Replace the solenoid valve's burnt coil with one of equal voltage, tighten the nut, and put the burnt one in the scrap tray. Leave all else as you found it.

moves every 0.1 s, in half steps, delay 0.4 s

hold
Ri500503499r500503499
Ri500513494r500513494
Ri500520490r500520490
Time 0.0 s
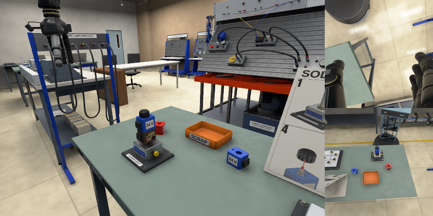C519 R387507459500600501463499593152t500408676i530590678m500590678r470590678e364387358

Ri500528483r500528483
Ri500522485r500522485
Ri500512491r500512491
Ri500506494r500506494
hold
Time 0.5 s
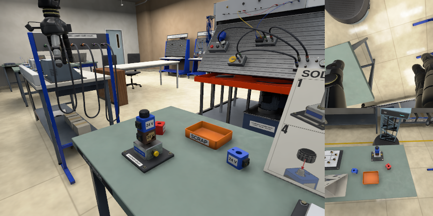C519 R387507459500600501463499593152t500408676i530605671m500590678r470605671e364387358

Ri500503497r500503497
R503500497i500503497r500503497
R508500492i500503497r500503497
R517500484500502500500i500503497r500503497
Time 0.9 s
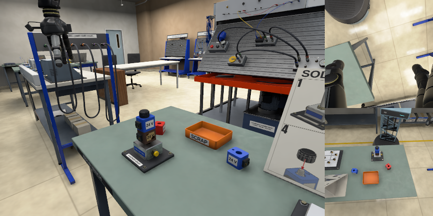C519 R387507459500600501463499593152t500407676i530622660m500590678r470622660e364387358

R527502476500504500500i500503497r500503497
R537502469500506500500i500503497r500503497
R546504460500508500500i500506495r500506495
R552502452500508500500
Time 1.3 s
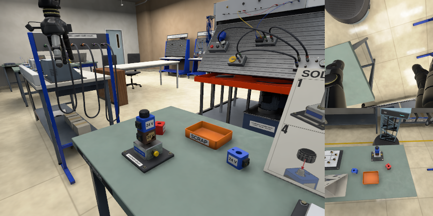C519 R388507458500600501463499593152t500407676i530619662m500590678r470619662e364387357

R558502445500508500500i500508493r500508493
R564502438500510500500i500503497r500503497
R569506435500510500500
R575506435498512499500
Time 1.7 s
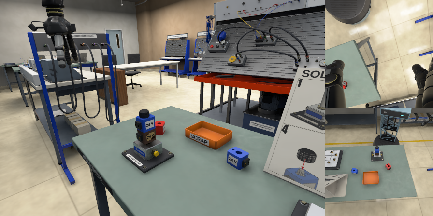C519 R396508451500600501468499595152t500407676i530620661m500590678r470620661e364386354

R580506432498512499500
R581506428500512500500
R582506425500512500500
R583504423498514499500
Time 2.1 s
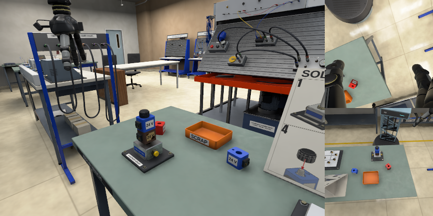C519 R407509440500600501473499596152t500407676i530624657m500590678r470624657e364384348

R586502424498514499500
R584502425501512498500
R582502425501512498500
R577504429498512499500
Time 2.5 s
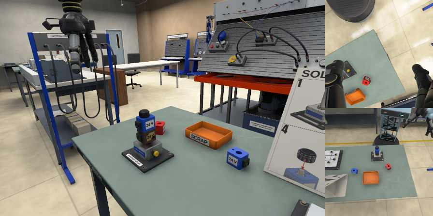C519 R426510423499600501483499599152t500407676i530624657m500590678r470624657e366384343

R574504433498512499500
R570504438498510499500
R567502443501510498500
R561504450501510498500
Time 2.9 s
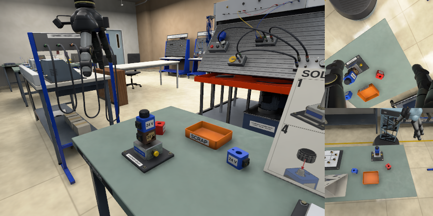C519 R442510409500600502491498600152t500407676i530624657m500590678r470624657e370384339

R554506454498508499500
R546502458498506499500
R538500465500506500500
R526500472
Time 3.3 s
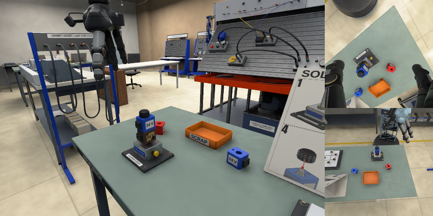C519 R459511394500600502500498600152t500407676i530624657m500590678r470624657e375385337

R517502482499504498500
R509502490499502498500
R503500497
hold
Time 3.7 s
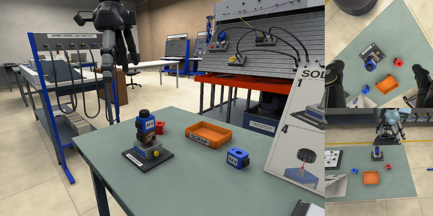C519 R467512386499600501505499600152t500407676i530624657m500590678r470624657e380386336

hold
R500500500500502500500
R502502499500516500500t500504500m500496500
R507506496500532500500t500507500m500493500
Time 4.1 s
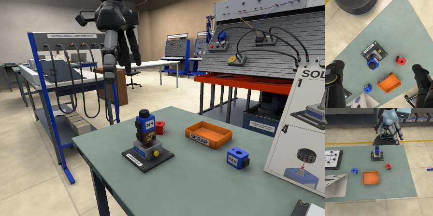C519 R469512384500600501506499600152t500407676i530624657m500590678r470624657e381387336

R509508496500540500500t500510500m500490500
R509510496500540500500t500510499m500490499
R508508494500540500500t500510499m500490499
R508508494500540500500t500508500m500490500
R507508496500540500500t500507500m500490500
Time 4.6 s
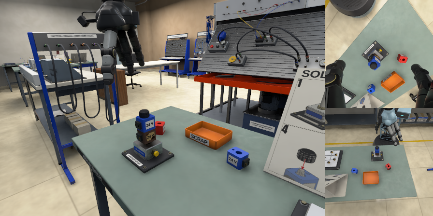C519 R470512384500600501514499599152t500410676i530624657m500588678r470624657e381387336

R509510496500540500500t500506500m500494500
R509510496500538500500t500507500m500496500
R509510496500538500500t500499501m500494501
R509508496500540500500t500510501i500495504m500476500r500495504
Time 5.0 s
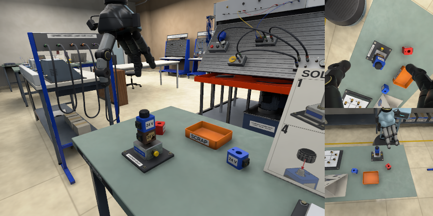C519 R472514383500600500546499589127t500423676i530624657m500573678r470624657e383388338

R509508496501540498500t500499499i500501500m500499500r500501500
R507508496501540498500t500503499m500506499
R507508496500540500500t500503499m500510500
R507508496500538500500t500501499m500506499
